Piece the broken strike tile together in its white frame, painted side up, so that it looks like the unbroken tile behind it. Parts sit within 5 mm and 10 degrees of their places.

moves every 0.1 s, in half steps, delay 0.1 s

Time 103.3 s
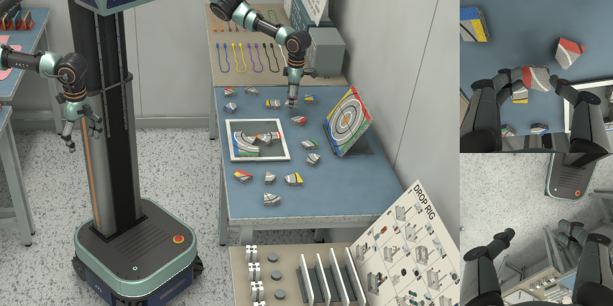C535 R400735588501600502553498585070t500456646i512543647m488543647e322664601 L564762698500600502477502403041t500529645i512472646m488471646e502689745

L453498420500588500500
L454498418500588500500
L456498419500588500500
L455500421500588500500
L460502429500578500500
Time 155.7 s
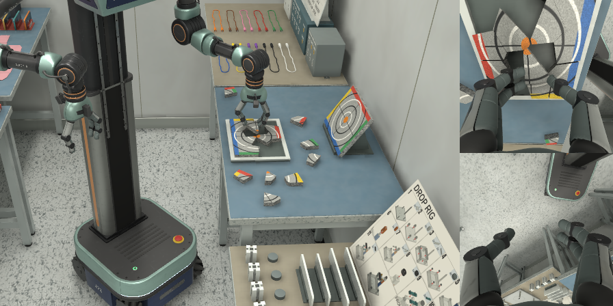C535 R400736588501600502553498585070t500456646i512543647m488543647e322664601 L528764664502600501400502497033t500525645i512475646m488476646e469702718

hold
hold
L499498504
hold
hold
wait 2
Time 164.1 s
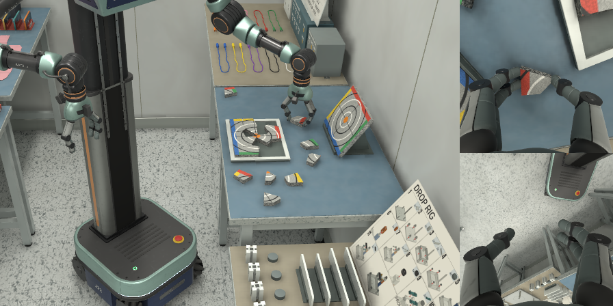C535 R400735588501600502553498585070t500456646i512543647m488543647e322664601 L570771683502600499409502541046t500531645i512468646m488469646e504693725

hold
hold
L498476502
L496456497500498500500
L487450476500492500500
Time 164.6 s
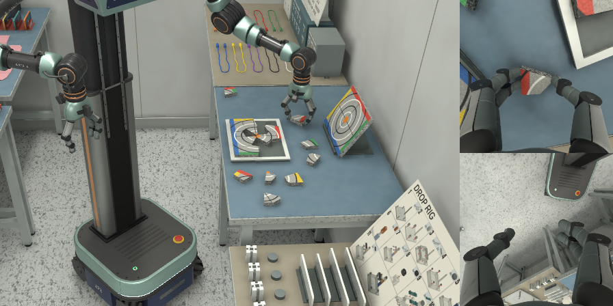C535 R400735588501600502553498585070t500456646i512543647m488543647e322664601 L570767683502600499409502540046t500531645i512469647m488469647e504692727

L473458449500482500500
L456474413500472500500
L444488387500464500500
L438496375500460500500
L437498377500460500500
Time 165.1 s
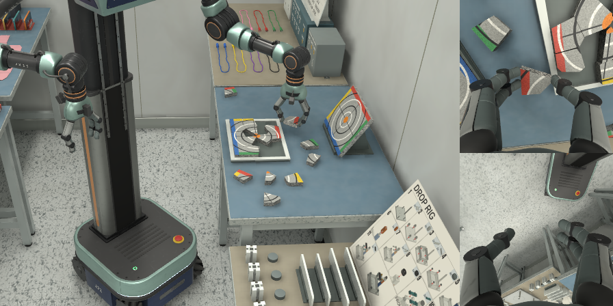C535 R400735588501600502553498585070t500456646i512543647m488543647e322664601 L559762661502600499401502516046t500531645i512469647m488469647e496696711

L445502393500464500500
L453506410500470500500
L469508439500478500500
L481508465500488500500
L490504484498494500500
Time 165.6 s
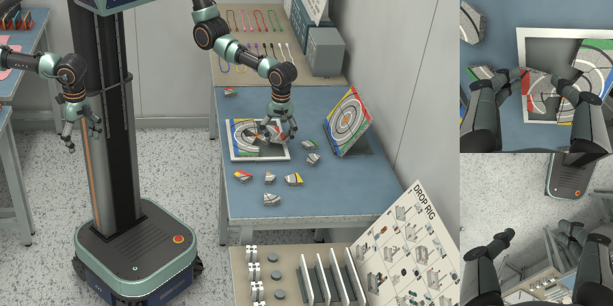C535 R400736587502600502553498585070t500456646i512543647m488543647e322664601 L548763641502600501400502493046t500531645i512469647m488469647e490696696

hold
L500498502
hold
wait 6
L501498504
hold
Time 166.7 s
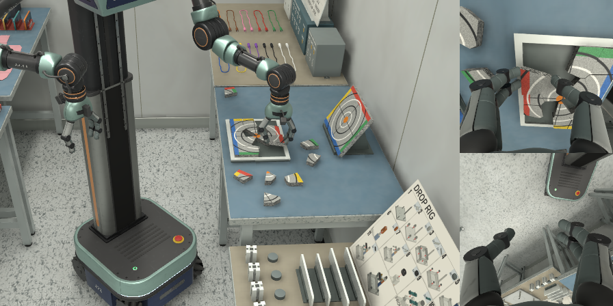C535 R400736588502600502553498585070t500456646i512543647m488543647e322664601 L548764639502600500400502492046t500531645i512469647m488469647e489695694

hold
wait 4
L497498504
hold
L497502504
L498506502
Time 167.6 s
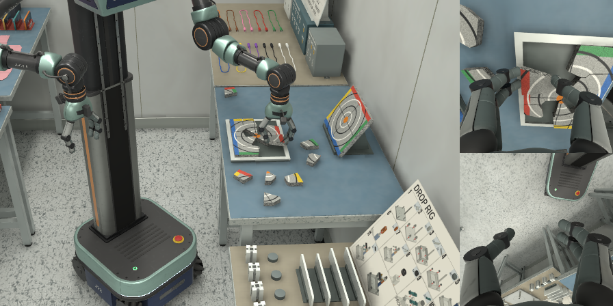C535 R400736588502600502553498585070t500456646i512543647m488543647e322664601 L548764640502600500400502492046t500531645i512469647m488469647e489695695

L498510502
L500510502
L500510502
L500510502
L501508504
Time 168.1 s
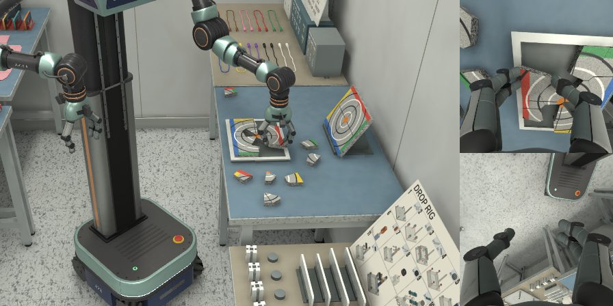C535 R400736588502600502553498585070t500456646i512543647m488543647e322664601 L547767640502600500400502492046t500531645i512469647m488469647e489695694

L501504510
L502500512
L501500510
L499502504
hold
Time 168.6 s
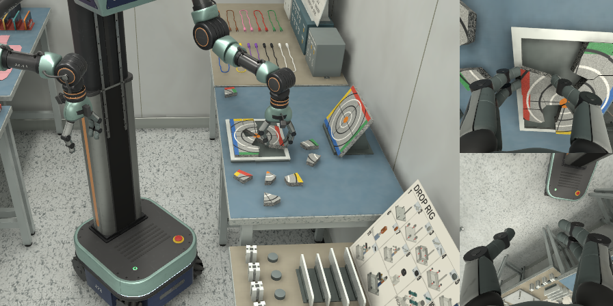C535 R400736588502600502553498585070t500456646i512543647m488543647e322664601 L548768641502600500400502492046t500531645i512469647m488469647e490695695

L500500502
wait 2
Lt500492499i500506499m500506499
L500496502t500498500i500502500m500502500
Lt500501500i500499500m500499500
L500494502t500502500i500498500m500498500
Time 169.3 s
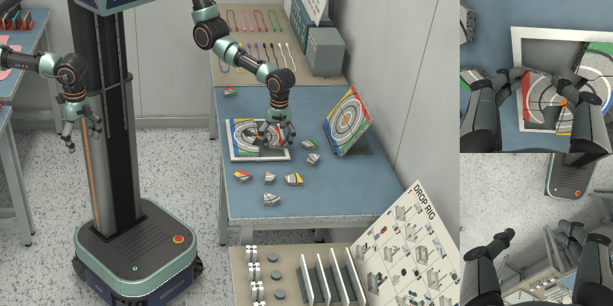C535 R400736588502600502553498585070t500456646i512543647m488543647e322664601 L548769641502600500400502492047t500532646i512469647m488469647e490695695

L500486502t500503500i500496500m500496500
L497474506500502500500t500504500i500495500m500495500
L488472527500510500500t500505500i500495500m500495500
L476478555502520500500
L461488587502530500500
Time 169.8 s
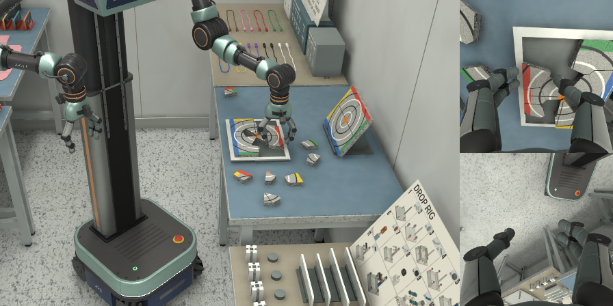C535 R400736587501600502553498585070t500456646i512543647m488543647e322664601 L547764644502600500400502496058t500538646i512463647m488463647e486698701

L451494610500538500500
L445498625500544500500
L445500625500546502500
L447500622500546502500
L447500622500546502500
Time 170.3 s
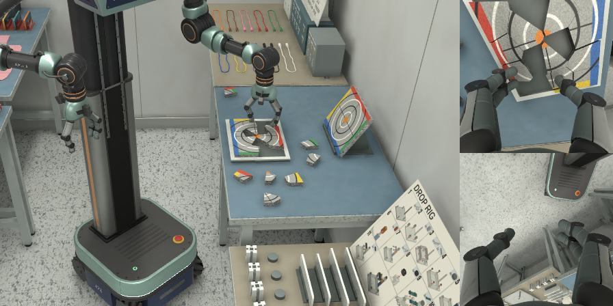C535 R400735588502600502553498585070t500456646i512543647m488543647e322664601 L536763670502600499404503528060t500539646i512462647m488462647e477701725

L448500620500544500500
L445500623502544500500
L446500621502544500500
L445500625500546502500
L446500621500544502500
